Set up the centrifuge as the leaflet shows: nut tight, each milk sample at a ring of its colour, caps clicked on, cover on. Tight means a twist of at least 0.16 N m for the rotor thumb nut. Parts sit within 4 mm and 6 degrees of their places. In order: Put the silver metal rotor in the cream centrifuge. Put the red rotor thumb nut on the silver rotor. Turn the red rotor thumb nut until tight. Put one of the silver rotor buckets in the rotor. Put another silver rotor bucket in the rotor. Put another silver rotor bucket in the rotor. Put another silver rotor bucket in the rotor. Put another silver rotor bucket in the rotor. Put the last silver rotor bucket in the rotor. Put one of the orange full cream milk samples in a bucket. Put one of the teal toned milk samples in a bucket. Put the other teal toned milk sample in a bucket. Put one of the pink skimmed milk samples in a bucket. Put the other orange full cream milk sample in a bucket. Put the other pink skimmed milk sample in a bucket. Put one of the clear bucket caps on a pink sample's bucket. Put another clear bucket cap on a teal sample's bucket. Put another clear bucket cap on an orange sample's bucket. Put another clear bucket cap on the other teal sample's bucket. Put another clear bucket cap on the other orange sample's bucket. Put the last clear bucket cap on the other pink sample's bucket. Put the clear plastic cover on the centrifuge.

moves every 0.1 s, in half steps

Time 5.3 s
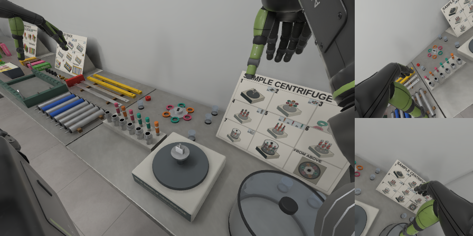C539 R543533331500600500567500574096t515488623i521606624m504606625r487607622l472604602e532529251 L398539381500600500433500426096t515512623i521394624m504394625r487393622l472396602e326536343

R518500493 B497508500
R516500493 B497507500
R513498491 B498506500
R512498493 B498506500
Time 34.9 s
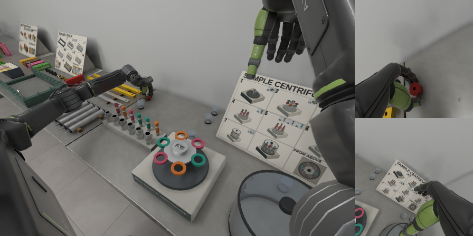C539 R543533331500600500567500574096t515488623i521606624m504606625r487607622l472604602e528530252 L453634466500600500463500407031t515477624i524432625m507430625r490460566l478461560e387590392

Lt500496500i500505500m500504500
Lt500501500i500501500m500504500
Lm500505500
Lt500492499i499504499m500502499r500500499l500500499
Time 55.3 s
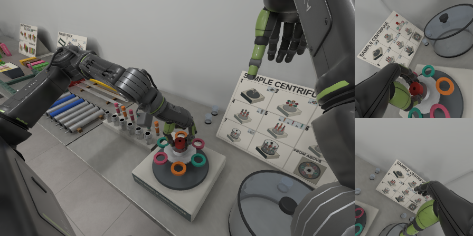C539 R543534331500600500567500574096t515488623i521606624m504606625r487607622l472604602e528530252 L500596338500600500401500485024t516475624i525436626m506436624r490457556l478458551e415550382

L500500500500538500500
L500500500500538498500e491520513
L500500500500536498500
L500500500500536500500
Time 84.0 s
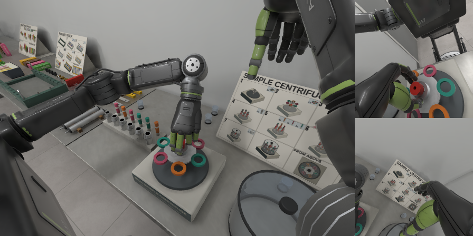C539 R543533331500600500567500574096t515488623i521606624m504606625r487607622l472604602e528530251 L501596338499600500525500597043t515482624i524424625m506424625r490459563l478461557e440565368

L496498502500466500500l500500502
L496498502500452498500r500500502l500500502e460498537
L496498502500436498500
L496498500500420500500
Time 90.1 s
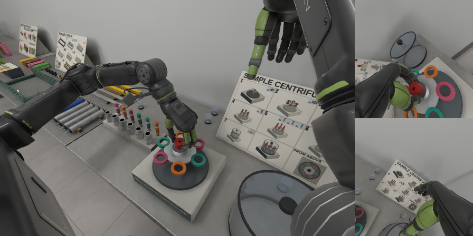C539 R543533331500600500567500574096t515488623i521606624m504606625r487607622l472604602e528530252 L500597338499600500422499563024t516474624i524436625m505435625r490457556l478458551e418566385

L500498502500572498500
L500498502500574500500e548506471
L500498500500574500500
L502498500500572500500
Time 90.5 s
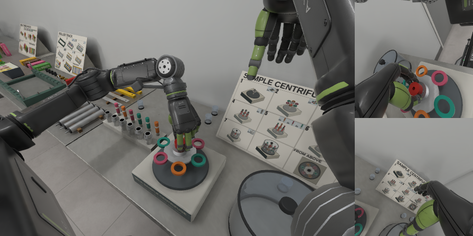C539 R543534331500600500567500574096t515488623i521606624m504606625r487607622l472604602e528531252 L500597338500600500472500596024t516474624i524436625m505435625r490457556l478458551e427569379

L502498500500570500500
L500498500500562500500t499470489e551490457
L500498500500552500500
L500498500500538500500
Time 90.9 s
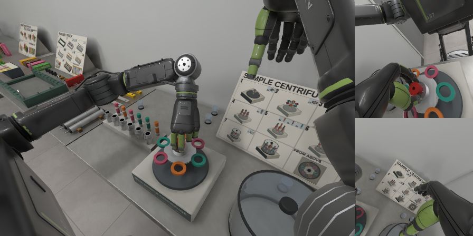C539 R543533331500600500567500574096t515488623i521606624m504606625r487607622l472604602e528530251 L500597338500600500517500599024t516474624i524435625m505435625r490457556l478458551e438568371

L500498498500526500500e522486475
L500498498500514500500
hold
hold
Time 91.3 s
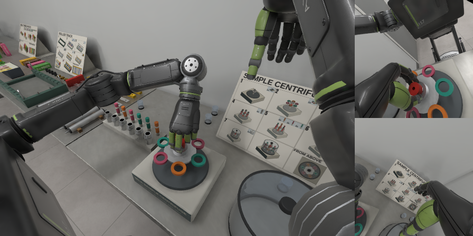C539 R543533331500600500567500574096t515488623i521606624m504606625r487607622l472604602e528531252 L500597338500600500529500596024t515474624i524436625m505435625r490457556l478458551e440566368

hold
Lt499479493i498511497m500511496
L502498498t499494499i499503499m500503499
Lt500501500i500499500m500499500e504490496
Lt500503500i500497500m500497500
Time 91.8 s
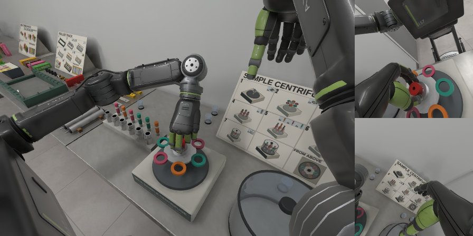C539 R543533331500600500567500574096t515488623i521606624m504606625r487607622l472604602e528531252 L500597338500600500529500596027t516476624i525434625m506433625r490457556l478458551e440565368

Lt499505500i500495500m500495500r500500501
L500498498500500500500t499508500i499491500m500491500r500502503l500501504
Lt499506500i499490500m500493500r500502506l500501503
Lt500502500i499495500r500501504l501502506
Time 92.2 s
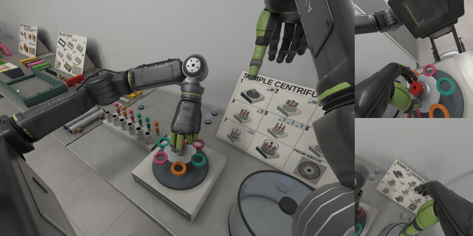C539 R543534331500600500567500574096t515488623i521606624m504606625r487607622l472604602e528531252 L501597338500600500529500596043t515483624i524424625m506425625r490460560l478460554e440565368

L494496500500498500500m501499500l501501504
L496496500500486500500t500499500i500502500r500500502l500500503e489494511
L496498500500472500500l500500502
L496498502500454500500r500500502
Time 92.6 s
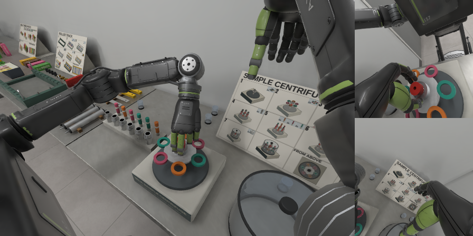C539 R543534331500600500567500574096t515488623i521606624m504606625r487607622l472604602e528530252 L501597338500600500515500599042t515482624i524425625m507425625r490459563l478460558e438564370

L498500502500440500500r500500502
L498498502500424500500r500500502l501500501
L496498500500412498500r500500502
L496496500500406498500e427478543
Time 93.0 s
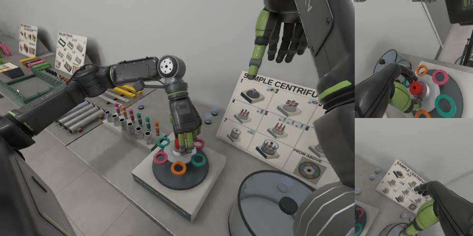C539 R543534331500600500567500574096t515488623i521606624m504606625r487607622l472604602e528530252 L501597338499600500466499594042t515482624i524425625m507425625r490459565l479461559e425564380

L496496500500406498500r500500501
L496498500500406498500
L496498500500406498500e452436505
L498498500498410500500
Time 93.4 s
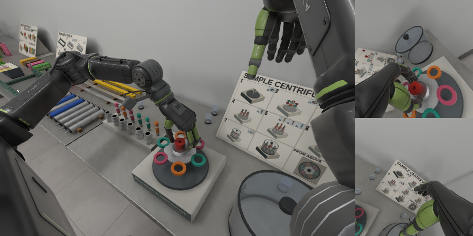C539 R543533331500600500567500574096t515488623i521606624m504606625r487607622l472604602e528530252 L500597339500600501410500543042t515482624i524425625m507425625r490459566l479461559e413554384

L498496500498412500500
L498496498500412500500
L498496498500410500500e515426455
L498498498500408500500
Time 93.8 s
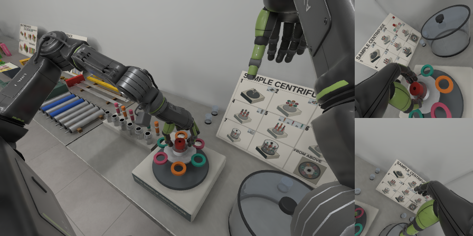C539 R543534331500600500567500574096t515488623i521606624m504606625r487607622l472604602e528530252 L500597339499600500402499479042t515482624i524425625m507425625r490459566l479461559e412539378

L496498498500406498500
L496498500500406498500e550454435
L496498500500406500500
L498498498500404502500
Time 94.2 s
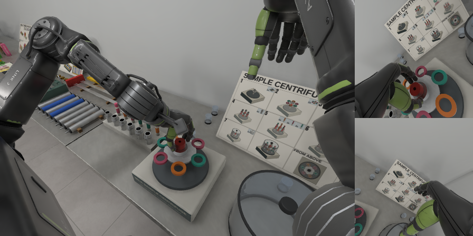C539 R543534331500600500567500574096t515488623i521606624m504606625r487607622l472604602e528530252 L500597339500600500431500427042t515482624i524425625m507425625r490459566l479461559e422529365

L498498496500406502500
L498498496500416500500e561522458
L496498498500428500500e557550486
L494500500500446500500e546554497
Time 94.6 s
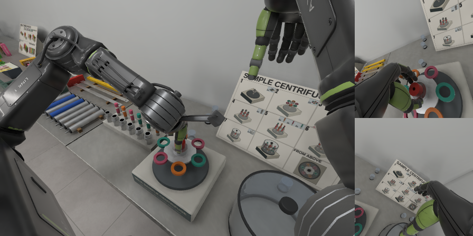C539 R543534331500600500567500574096t515488623i521606624m504606625r487607622l472604602e528530252 L500596338501600500487500401042t515482624i524425625m507425625r490459566l479461559e435532356

L496500500500460502500e534542496
L496498498500478502500
L496498498500492500500
L496498498
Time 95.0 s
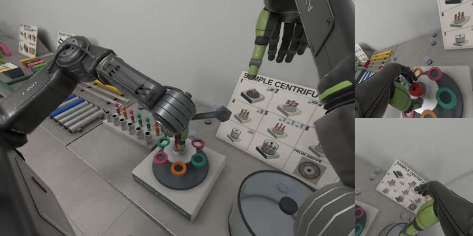C539 R543534331500600500567500574096t515488623i521606624m504606625r487607622l472604602e528530252 L500597338500600500506500400042t515482624i524425625m507425625r490459566l479461559e439538355

hold
Lt500497500i500503500m500504500
Lt500495500i500504500m500505500
Li500504500m500505500
Lt500496500i500504500m500505500
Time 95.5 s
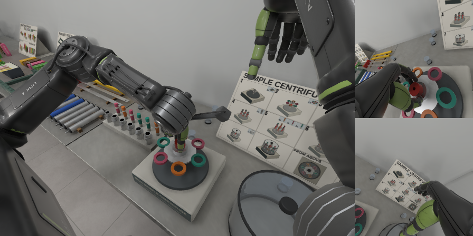C539 R543534331500600500567500574096t515488623i521606624m504606625r487607622l472604602e528530252 L500597338500600500506500400035t515479624i524428625m507428625r490459566l479461559e439538355

Lt500496500i500504500m500505500
Li500504500m500505500
Lt500501500i500504500m500505500
Li500502500m499500500
Lt500489498i499504499m499505498r500500499l500500499
Lt502476493i499509497m499510495r500500497l500500497
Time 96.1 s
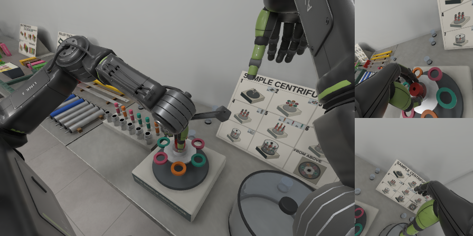C539 R543534331500600500567500574096t515488623i521606624m504606625r487607622l472604602e528530252 L500597338500600500506500400028t515477624i524433625m506434625r490459566l479461559e439538355

Lt503467488i498515495m500516493
L498498500r500500497
Li498516495r500500497l501499498
L500500500500508500500l501499498
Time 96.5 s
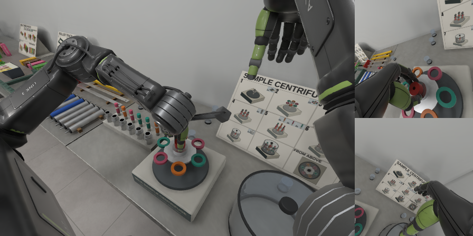C539 R543534331500600500567500574096t515488623i521606624m504606625r487607622l472604602e528530252 L500597338500600500506500400024t515473624i524434625m506435625r490460562l479461557e439538355

L500500500500518500500r500500497l501499498
L498498502500532500500r500499497l500500498
L498498502498544500500e478508533
L498500502498556498500r500499497l500500498
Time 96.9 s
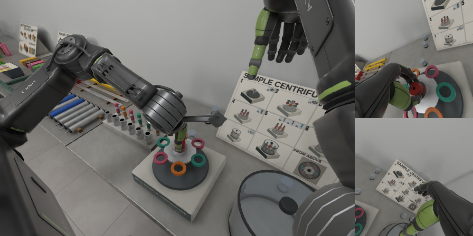C539 R543534331500600500567500574096t515488623i521606624m504606625r487607622l472604602e528530252 L500597338499600500484500401024t515473624i524434625m507435625r490459559l479460554e436538359

L498500500500566498500
L498500500500570500500e461520553
L498500500500572500500t504469489r500499499l500499499
L498500500500572500500
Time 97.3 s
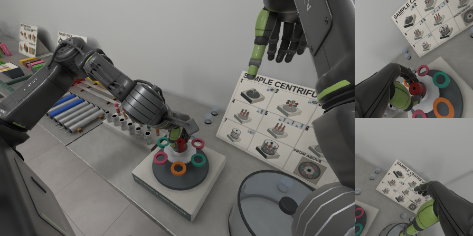C539 R543533331500600500567500574096t515488623i521606624m504606625r487607622l472604602e528530252 L500597338500600500438500421024t515474624i524434625m507435625r490458557l479459552e428542370

L498498502500572500500
L498498502498572500500
L498498500498572498500
L498498500500572498500
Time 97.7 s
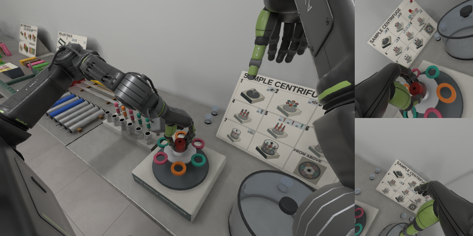C539 R543534331500600500567500574096t515488623i521606624m504606625r487607622l472604602e528530252 L500597338500600500407500464024t515474624i524434625m507435625r490458556l478459551e418548380

L498498498500574500500
L500500498500574500500e477536523
L500500500500572500500
L498500500500572498500
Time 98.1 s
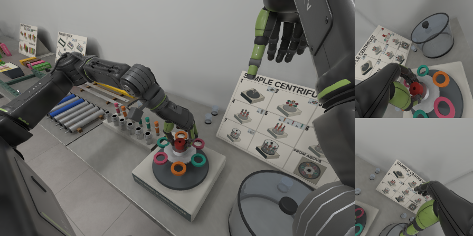C539 R543533331500600500567500574096t515488623i521606624m504606625r487607622l472604602e528530251 L500597338500600500401499517024t515474624i524434625m507435625r490458556l478459551e414556385

L498500500500572500500
L498500500500572500500
L498500500500574500500
L498498498500574500500
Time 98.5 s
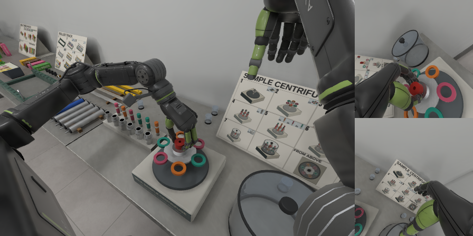C539 R543534331500600500567500574096t515488623i521606624m504606625r487607622l472604602e528530251 L501597338500600500424500565024t516473624i524434625m507435625r490458556l478459551e417565385

L498498498500574500500
L498500498500574500500e546510473
L498500498500572500500
L498498498502572500500e554498461
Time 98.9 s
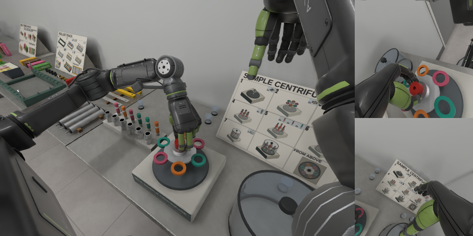C539 R543534331500600500567500574096t515488623i521606624m504606625r487607622l472604602e528531252 L501597338500600500468500595024t516473624i524434625m507435625r490458556l478459551e427569380

L498498500500572498500
L496498500500566498500
L496498500500554500500
L496498500502542500500
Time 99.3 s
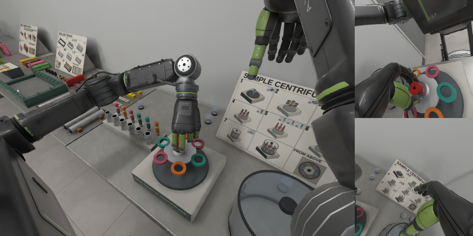C539 R543534331500600500567500574096t515488623i521606624m504606625r487607622l472604602e528531252 L501597338500600499510501599024t516473624i524434625m507435625r490458556l478459551e437569371

L496498500502530500500e522482475
L496498500502516500500
hold
L496498500500502500500
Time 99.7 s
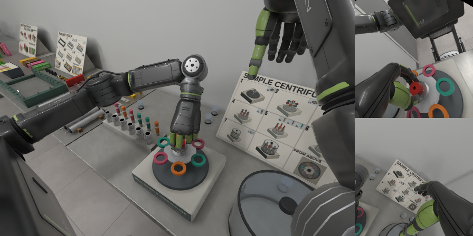C539 R543534331500600500567500574096t515488623i521606624m504606625r487607622l472604602e528531252 L501597338500600500529500596024t516473624i524434625m507435625r490458556l478459551e440566368

Li497517494m499514495r500499499
hold
Lt503474491i498514496m499512496
Lt501489497i499506498m500505498
L498498500t500501500i500499500m501499500r500501500
Lt500503500i500497500m501497500
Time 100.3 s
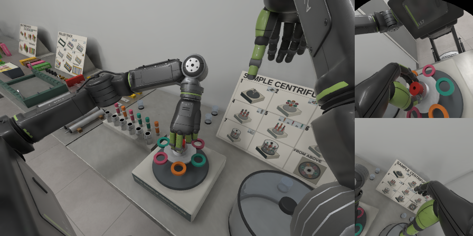C539 R543534331500600500567500574096t515488623i521606624m504606625r487607622l472604602e528531252 L501597338500600500529500596026t515474624i524433625m506434625r490457556l478459551e440566368

Lt500504500i500496500m500496500
Lt500509500i500491500m500491500r500501502l500501501
Lt500507500i500493500m500490500r500501506l500502505
Lt500504500i500497500m500494500r500501505
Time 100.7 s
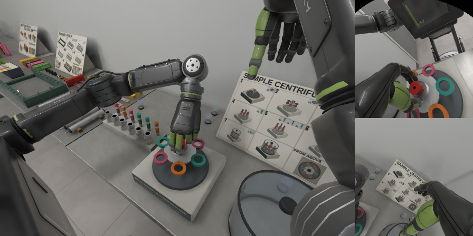C539 R543534331500600500567500574096t515488623i521606624m504606625r487607622l472604602e528531252 L501597338500600500529500596039t515480624i524426625m507428625r490458557l478459552e441566368

L496498500500498500500m500499500l500501503
L496498500500488500500t500499500r500500502l501500502
L498498500500476500500r500500502
L498498500500460498500
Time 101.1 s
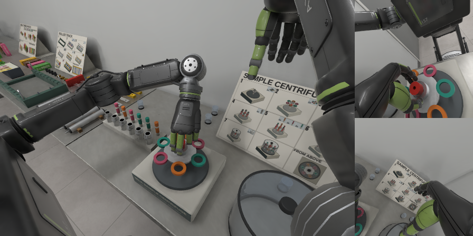C539 R543534331500600500567500574096t515488623i521606624m504606625r487607622l472604602e528531252 L501597338499600500521500598042t515482624i524425625m507425625r490459562l479461557e439567370

L496498500500446498500r500500502l500500502e457500543
L496498502500428500500
L496496502500414500500r500500502l500500502
L496498500500408500500e429486545
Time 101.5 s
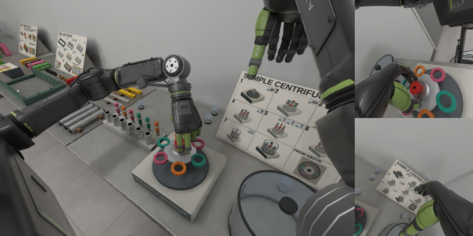C539 R543534331500600500567500574096t515488623i521606624m504606625r487607622l472604602e528530251 L501597338499600501470499595042t515482624i524425625m507425625r490459564l479461559e427567380

L498496500500406498500r500501501
L498498500500406498500r500501501
L496496500500406498500e449444513
L496498500498408498500
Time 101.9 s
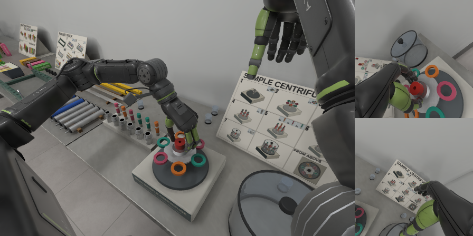C539 R543533331500600500567500574096t515488623i521606624m504606625r487607622l472604602e528530252 L501597338499600501421499562042t515482624i524425625m507425625r490460566l479461559e414558385

L496498498498410498500
L498498498500410500500
L498496498500408500500e514430463
L498498498500408500500
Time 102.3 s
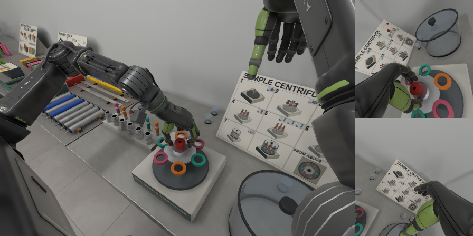C539 R543534331500600500567500574096t515488623i521606624m504606625r487607622l472604602e528530252 L500597339500600500400500500042t515482624i524425625m507425625r490460566l479461559e413544380

L496498498500406500500
L498498498500404500500e552452439
L498498500500404500500
L498498498500406500500
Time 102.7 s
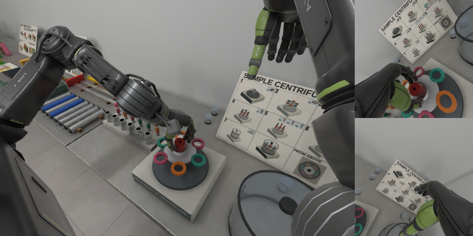C539 R543534331500600500567500574096t515488623i521606624m504606625r487607622l472604602e528530252 L500597338500600500429500429042t515482624i524425625m507425625r490460566l479461559e423534368

L496498498500406500500
L496498498500412500500e563516452
L496498498500424500500e558540472
L496500498500442502500
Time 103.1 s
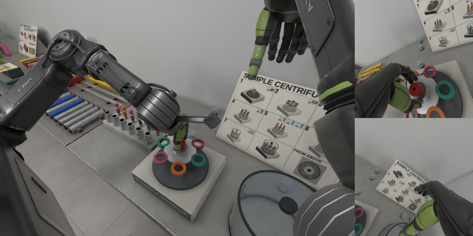C539 R543534331500600500567500574096t515488623i521606624m504606625r487607622l472604602e528530252 L500597338501600500485500401042t515482624i524425625m507425625r490460566l479461559e435536359

L496500498500458502500
L496498498500476500500
L496498498500490500500
hold
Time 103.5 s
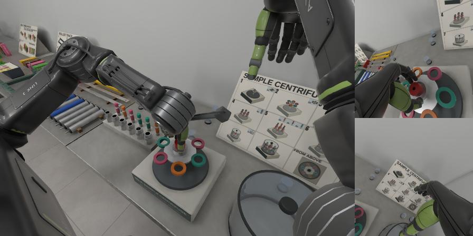C539 R543534331500600500567500574096t515488623i521606624m504606625r487607622l472604602e528530252 L500597338500600500506500400042t515482624i524425625m507425625r490460566l479461559e439538355

hold
Lt500499500i500501500m500501500
Lt500496500i500505500m500505500
hold
Lt500496500i500505500m500505500
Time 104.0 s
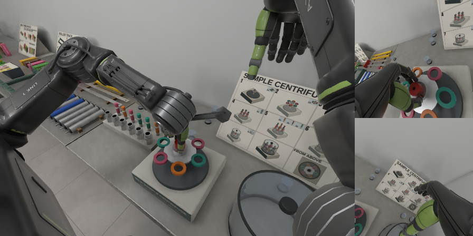C539 R543534331500600500567500574096t515488623i521606624m504606625r487607622l472604602e528530252 L500597338500600500506500400034t515479624i524429625m507429625r490460566l479461559e439538355

Lt500496500i500505500m500505500
Li500505500m500505500
Lt500501500i500505500m500505500
Li500502500m500502500
Lt501487498i499505499m499505498r500499499l500500499
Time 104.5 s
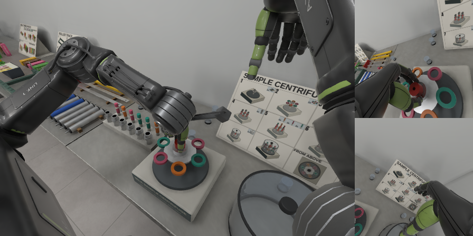C539 R543534331500600500567500574096t515488623i521606624m504606625r487607622l472604602e528530252 L500597338500600500506500400029t515478624i524434626m507434626r490460566l479461559e439538355

Lt502475493i498511496m499511495r500500497l500500497
Lt503467488i497515494m499515493
Lt502469489r500500497l501500497
L496500500t502469489i498517495m500516494r500500497l501499498
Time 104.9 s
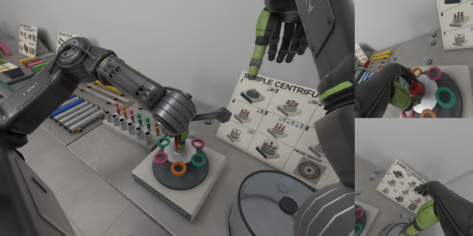C539 R543534331500600500567500574096t515488623i521606624m504606625r487607622l472604602e528530252 L500597338500600500506500400024t516474624i523435625m506435625r491460563l479461556e439538355

L496500500500506500500t501478493i499513496m500512495l501499498
L496498500500516500500t501479494i499512497m500512496r500500497l500500498
L498500500500528500500t501475492i497513496m499513495l500500498
L498500500500540500500t501472490i497514495m499515494r500500497l500500498
